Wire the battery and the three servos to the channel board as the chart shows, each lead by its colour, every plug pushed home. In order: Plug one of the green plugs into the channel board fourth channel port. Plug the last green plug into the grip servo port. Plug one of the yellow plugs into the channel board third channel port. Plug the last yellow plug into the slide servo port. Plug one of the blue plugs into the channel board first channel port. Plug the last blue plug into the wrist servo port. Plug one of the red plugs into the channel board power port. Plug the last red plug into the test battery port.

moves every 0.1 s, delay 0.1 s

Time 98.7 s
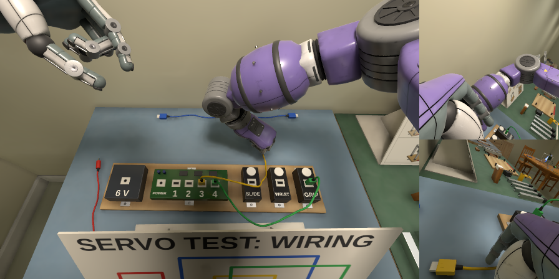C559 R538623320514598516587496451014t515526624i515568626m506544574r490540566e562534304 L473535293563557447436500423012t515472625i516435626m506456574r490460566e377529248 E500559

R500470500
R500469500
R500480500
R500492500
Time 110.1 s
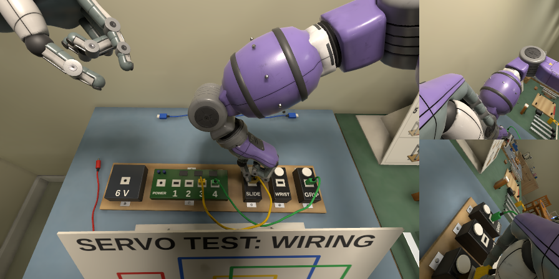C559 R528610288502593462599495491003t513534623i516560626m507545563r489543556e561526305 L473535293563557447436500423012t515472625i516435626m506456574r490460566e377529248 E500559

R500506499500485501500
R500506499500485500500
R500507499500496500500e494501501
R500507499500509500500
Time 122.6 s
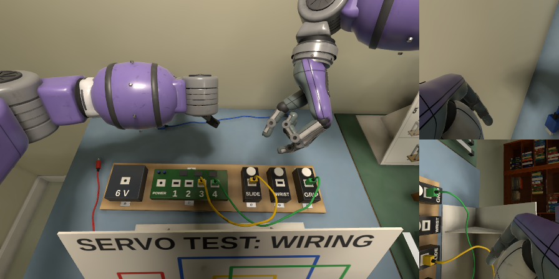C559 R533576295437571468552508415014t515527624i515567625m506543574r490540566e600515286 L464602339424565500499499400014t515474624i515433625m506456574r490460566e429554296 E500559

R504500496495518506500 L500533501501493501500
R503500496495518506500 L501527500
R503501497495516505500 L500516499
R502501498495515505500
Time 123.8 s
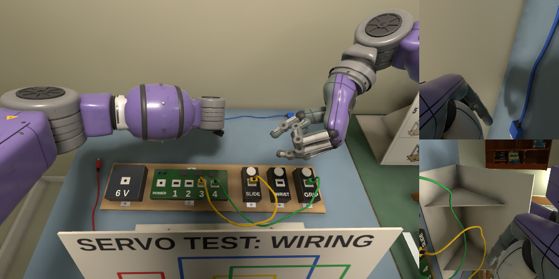C559 R534576293418557493509500400014t515527624i515567625m506543574r490540566e614522270 L464618339423563492510500401014t515474624i515433625m506456574r490460566e436561295 E500559

L500516499
L499514500
L500513500
L500510500
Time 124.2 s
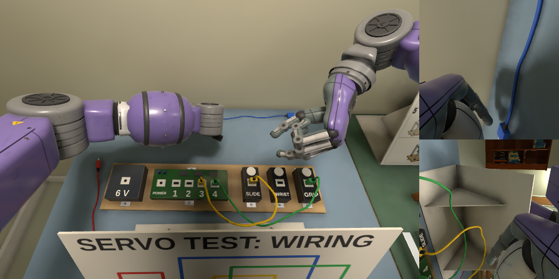C559 R534576293418557493509500400014t515527624i515567625m506543574r490540566e614522271 L463624339423564493509500400014t515474624i515433625m506456574r490460566e437564294 E500559

L500508500
L501505500
L500503500
hold
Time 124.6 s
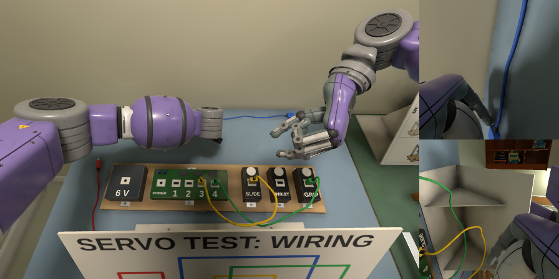C559 R534576293418557493509500400014t515527624i515567625m506543574r490540566e614522271 L463627339423564493509500400014t514474624i515433625m506456574r490460566e438566293 E500559

hold
Lt501495500i500504500
hold
hold
Lt501496500i501505500
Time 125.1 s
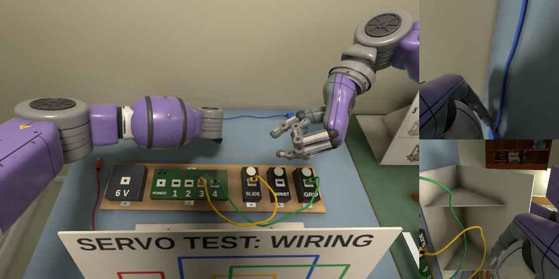C559 R534576293418557493509500400014t515527624i515567625m506543574r490540566e614522271 L463627340423564494509500400010t514471624i515434626m506456574r490460566e438566293 E500559

Lt501496500i501506500
Lt501496500i501506500
Lt501496500i501508499
Lt500496500i501509499
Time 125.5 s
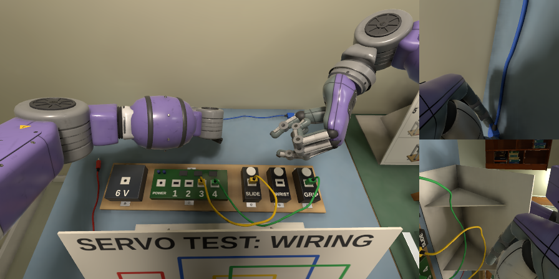C559 R534576293418557493509500400014t515527624i515567625m506543574r490540566e614522271 L464627340423564494509501400006t514467624i515436627m506456574r490460566e438566293 E500559

Lt501498499i501508498
Lt501492497i502512496m500500498r500500498
Lt502487496i503517494m500500497r500500497
L500503498t502486495i503518494m500500497r500500497
L500501498m500500497r500500497
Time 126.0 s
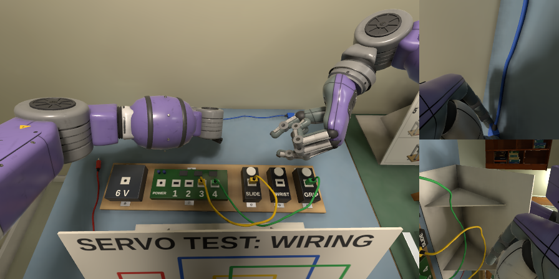C559 R534576293418557493509500400014t515527624i515567625m506543574r490540566e614522271 L464627340423564494509501400004t515466624i515438626m506456572r490460564e438566293 E500559

L500499498m500500497r500500497
L500495499t501487496m500500497r500500497
L500490500t501489497i502514496m500500497r500499497
L500487500t501493498i502509497m500500497r500499497e496491504
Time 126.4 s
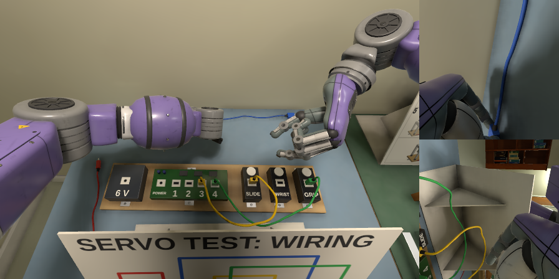C559 R534576293418557493509500400014t515527624i515567625m506543574r490540566e614522270 L464626339423564493509500400004t515466624i515439626m506456569r490459561e437565293 E500559

L499486500t501493498i501507498m500500497
L499486500m500500497r500499498
L500489500r500499499
L501492500r500499500
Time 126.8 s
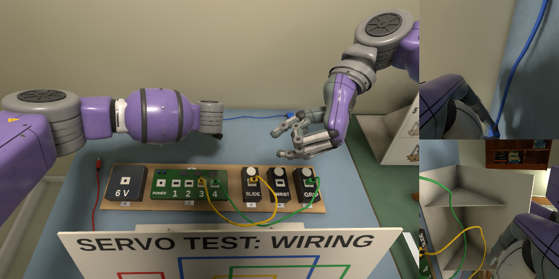C559 R534576293418557493509500400014t515527624i515567625m506543574r490540566e614522270 L463620339424564493508500400005t515467624i515439626m506456565r490458558e436562294 E500559

L500496500
hold
hold
hold
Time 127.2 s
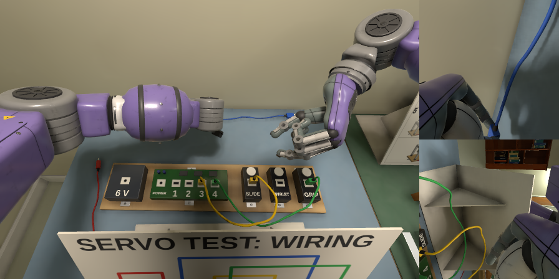C559 R534576293418557493509500400014t515527624i515567625m506543574r490540566e614522270 L463618339424564493509500400005t515467624i515439626m506456564r490457557e435561295 E500559

L501496499497503498500
L501491497495506495500
L500489495493508492500
L500491493491509490500
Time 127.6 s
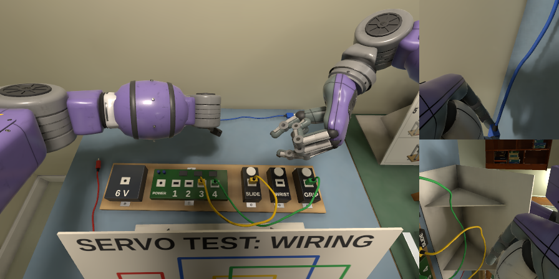C559 R534576293418557493509500400014t515527624i515567625m506543574r490540566e614522270 L464616338426567494503495400005t515467624i515439626m506456564r490457557e432560295 E500559

L501491492490510489500t501491498i501509498m500500501
L502491490489511489500i501508498
L503491488489511489500t501490497i502510497m500499500
L503491487489511489500t501489497i502512496m500499499r500500499e476489493
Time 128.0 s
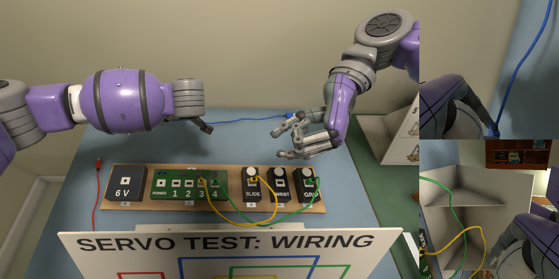C559 R534576293418557493509500400014t515527624i515567625m506543574r490540566e614522270 L465612334437577494485481403005t515467624i515438626m507456565r490457557e422556293 E500559

L503492486489511489500t501491498i502510497m500500498e477489492
L503492486490511489500t501489497i501511497e478491491
L504492484490511489500t501490497i501509497m500500499r500499499
L504492483489511488500t501492498i501508498
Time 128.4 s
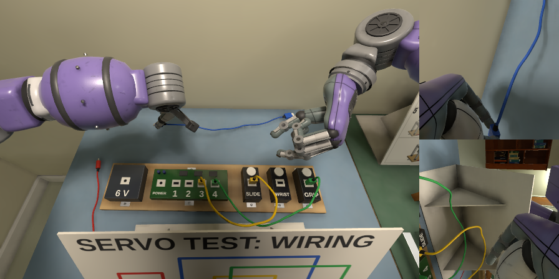C559 R534576293418557493509500400014t515527624i515567625m506543574r490540566e614521270 L467609328448585492466471411005t515467624i515439626m507455563r490457557e413552289 E500559

L504492482489511488500t501491497i502510497
L504494482489510489500t501489497i502512497
L505495482489510489500t501488496i502513495
L505495482489511489500t501487496i502515495
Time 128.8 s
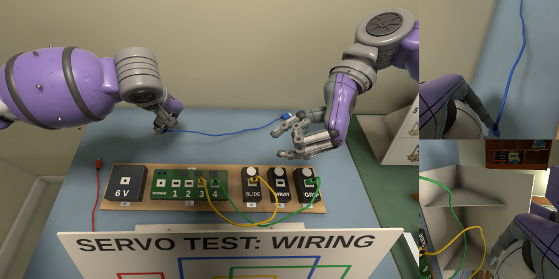C559 R534576293418557493509500400014t515527624i515567625m506543574r490540566e614521270 L469606320461591485447465423005t515466624i516438626m507455563r490456556e405549284 E500559

L505495481489511489500t501485495i502516494
L505496481489511489500t502485495i502515495
L505497481489511488500
L505497482490511489500t502486495
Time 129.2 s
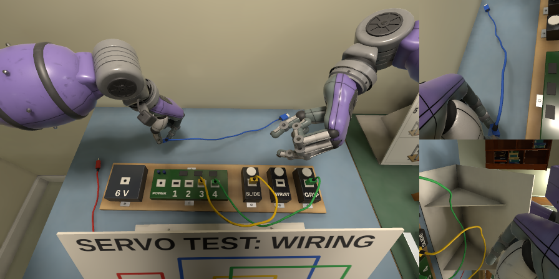C559 R534576293418557493509500400014t515527624i515567625m506543574r490540566e614521270 L472604312473593476430464438005t515466624i515439626m507455563r490456556e400548280 E500559

L505498482489511489500
L505499482489511489500
L504500483489511488500
L504501483489511488500t501488497i502513496
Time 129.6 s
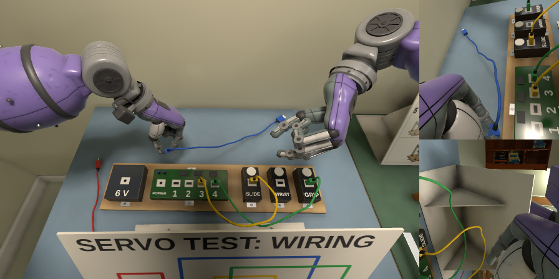C559 R534576293418557493509500400014t515527624i515567625m506543574r490540566e614521270 L475603304483592466416469456005t515466624i515439626m507455563r490456556e396549276 E500559

L504501485489511489500t500492498i501509498e499503497
L505503485489511489500t500493498i501507498m500500501r500501501
L505503487490511489500
L504505488489511489500m500500502
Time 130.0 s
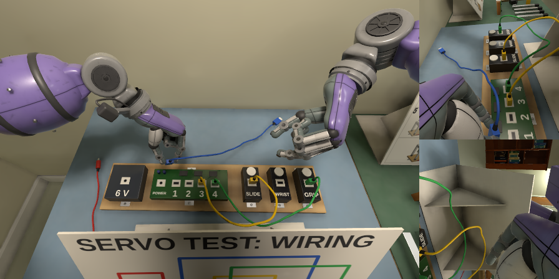C559 R534576293418557493509500400014t515527624i515567625m506543574r490540566e614521270 L477604297492588454406478475005t515467624i515438626m507455563r490457556e396551275 E500559

L503506489489511489500i501508498r500500501
L503507490489511489500
L502507493490510490500i501509497
L502508495492508491500i501509498
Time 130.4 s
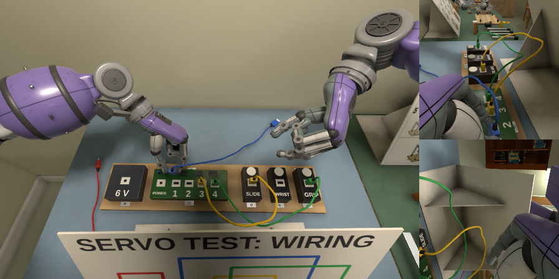C559 R534576293418557493509500400014t515527624i515567625m506543574r490540566e614521270 L478606292497581442401491493005t515467624i515438626m507455565r490457557e399556275 E500559

L501510496494506494500t501492498i502510497
L501512496496504496500t500493498i501508498
L500509497
hold
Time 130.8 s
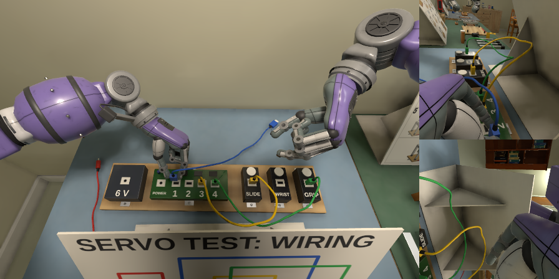C559 R534576293418557493509500400014t515527624i515567625m506543574r490540566e614521270 L479610290499576435400500501005t515467624i515438626m507455565r490457557e402561276 E500559

L500500500500501500500
hold
hold
hold
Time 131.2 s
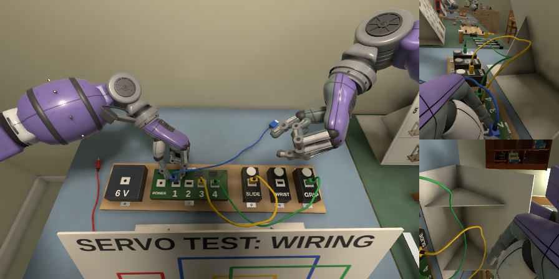C559 R534576293418557493509500400014t515527624i515567625m506543574r490540566e614521270 L479611290498576435400500502005t515467624i515438626m507455565r490457557e403562276 E500559

L500503500500498496500
L499507500500497493500
L498507500
L499505500
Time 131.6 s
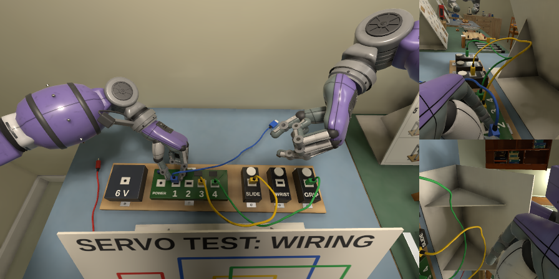C559 R534576293418557493509500400014t515527624i515567625m506543574r490540566e614522270 L479612290504576435400506500005t515467624i515438626m507455565r490457557e402563274 E500559

L501504500
R500500500 L501504500
L500504500
L499504500502500500500
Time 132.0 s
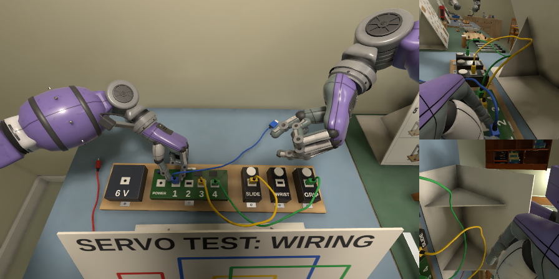C559 R534576293418557493509500400014t515527624i515567625m506543574r490540566e614522270 L479614290505576435400506500005t515467624i515438626m507455565r490457557e402564273 E500559

L500502499508499500500
L500501497515499500500t500491498i501509497
L499500496519499500500t500490497i502511497m500500499r500500499e482488488
L499499496518499500500t500488497i502512497
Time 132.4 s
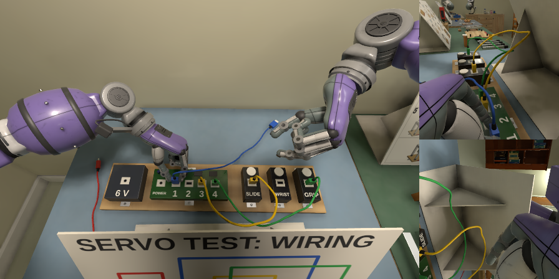C559 R534576293418557493509500400014t515527624i515567625m506543574r490540566e614522270 L479615290505583444400506500005t516467624i515439626m507455565r490457557e400563271 E500559

L500499498512499500500t500487496i502513496
Lt501486495i502515495m500500499r500500499
Lt501485495
hold
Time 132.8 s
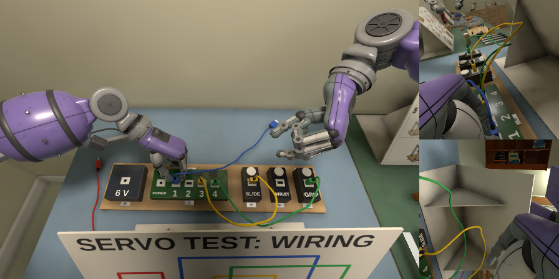C559 R534576293418557493509500400014t515527624i515567625m506543574r490540566e614522271 L479614290506591459400506500005t515466624i515439626m507455563r490457556e395559268 E500559

Lt501481494i503519493
Lt503470487i506530486m500500501r500500501
Lt504462480i508538479
L499503500500500499500i508538478m499500500
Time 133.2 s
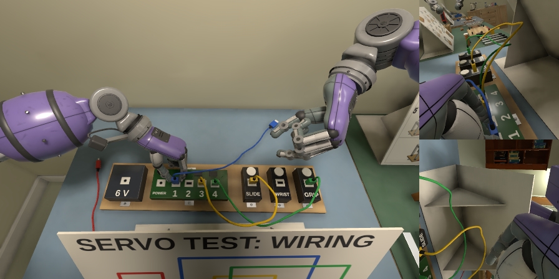C559 R534576293418557493509500400014t515527624i515567625m506543574r490540566e614522270 L479614290506591459400506500004t515466624i515439626m507455564r490457556e395559268 E500559

L498506499500501498500t503468485i506533484m500500499r500500499
L498507499500506498500t502476491i505526489m500500498r500499498
L499507499500510499500t502473488i505530486
L499506499500503500500t503469486i507533484
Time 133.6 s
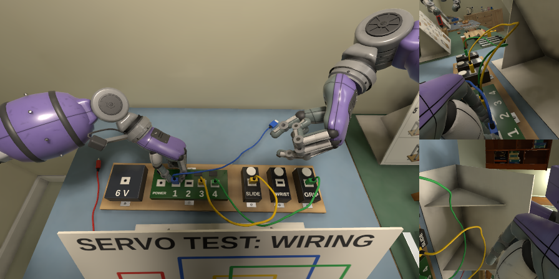C559 R534576293418557493509500400014t515527624i515567625m506543574r490540566e614522271 L479615290506591459401509505003t516465624i515439626m507455562r490457555e395560268 E500559

L499506498500492500500t503465483i508536481
L499506498500485500500t503463480i508539478r500500501
L500506498500486501500m500500501
L500507499500496501500
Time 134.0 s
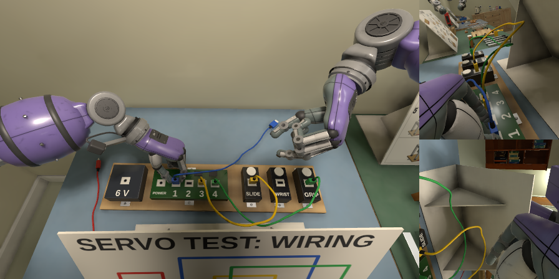C559 R534576293418557493509500400014t515527624i515567625m506543574r490540566e614522271 L479616290510591460400509497003t516465624i515439626m507455562r490456555e394560266 E500559

L500507499500508500500
L500507499500515500500
L500506499500514500500
L499505499500504500500
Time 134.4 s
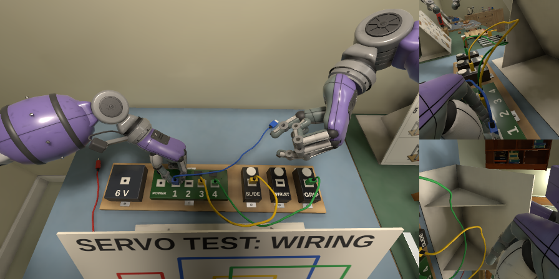C559 R534576293418557493509500400014t515527624i515567625m506543574r490540566e614522270 L479617290506591459401509505003t516464623i516439626m507455563r490456556e395561267 E500559

L499505499500493501500
L499506499500492501500
L500506499
L500503499500499501500
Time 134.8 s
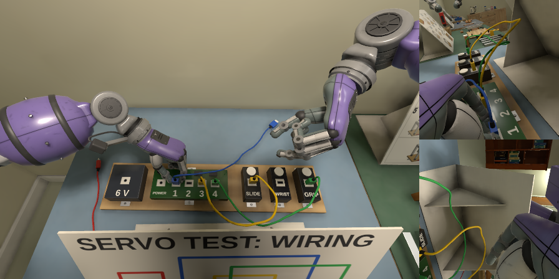C559 R534576293418557493509500400014t515527624i515567625m506543574r490540566e614522271 L479617290508591460400509500002t516464623i516438626m507455563r490456556e395561267 E500559

L500501500
L500501500
hold
Lt504464481i508540477
hold
Lt502472487i505532485
Lt501490497i502512497
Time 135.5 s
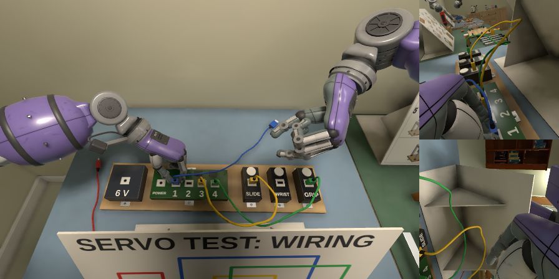C559 R534576293418557493509500400014t515527624i515567625m506543574r490540566e614522270 L479616290508591460400508499003t515465623i516439626m507455563r490456556e395561267 E500559

Lt500501500i500499500
Lt500501500i499499500
Lt500501500i500498500
Lt500502500i500498500
Lt500505500i500496499m500500502r500501501
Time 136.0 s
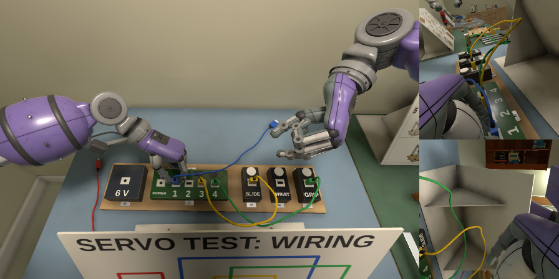C559 R534576293418557493509500400014t515527624i515567625m506543574r490540566e614521270 L478617290508591460400508499007t516467624i516435627m507455563r490456556e395561267 E500559

Lt499507500i499496499m500500504r500502505
Lt499505500i499498499m500500506r500503506
Lm500500506r500502507
L500499500i500501500m500499504r500501505
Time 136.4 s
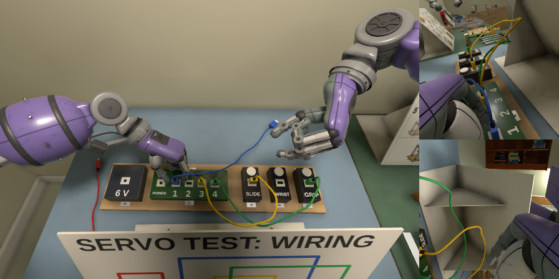C559 R534576293418557493509500400014t515527624i515567625m506543574r490540566e614521270 L479617290508591460400508499015t515473624i515432625m507455568r490459561e395561267 E500559

L500496503i500501500m500500502
L500493506m499500502r500500502
L500489509e502493507
L500486511m500500502
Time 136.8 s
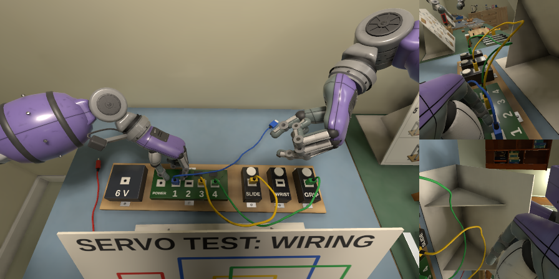C559 R534576293418557493509500400014t515527624i515567625m506543574r490540566e614521270 L479615291508591460400508499015t515474624i515432625m506455571r490460566e395561267 E500559

L500483511
L500482509
L500487506m500501501
L500495502
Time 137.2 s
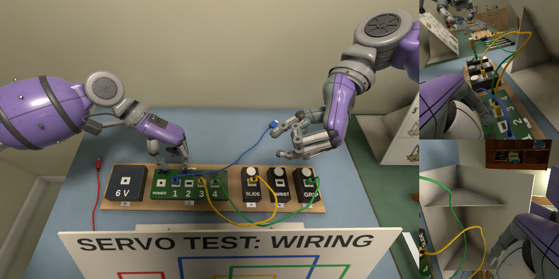C559 R534577293418557493509500400014t515527624i515567625m506543574r490540566e614522271 L478608296508591460400508499015t515474624i515432625m507455573r490460566e396558270 E500559

Lm500501501
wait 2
R499500501500501500500
R496502503500503500500
R492503505500506500500
R488505508500509500500
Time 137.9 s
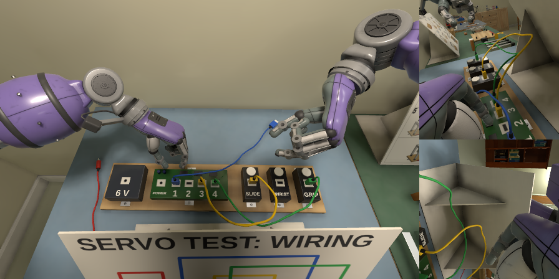C559 R534577294418557495507500400014t515527624i515567625m506543574r490540566e614522271 L479608296508591460400508499014t515474624i515433625m507457574r490460566e396557271 E500559

R485506512500512500500
R482508515499515501500
R480509519499518501500
R479511522499521500500
